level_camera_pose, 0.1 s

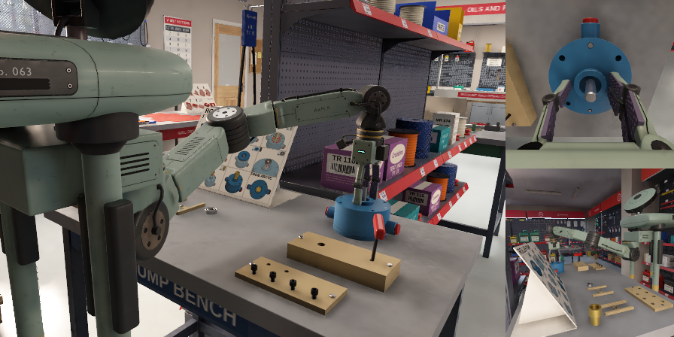R 299 301 978, 0 100 0, 61 0 79, 62. Base. Camera 399, 1 24 97, 100 -3 0
R575575494500600500561500579062 B500500500

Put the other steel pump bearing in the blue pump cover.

R575574495500600500561500579062
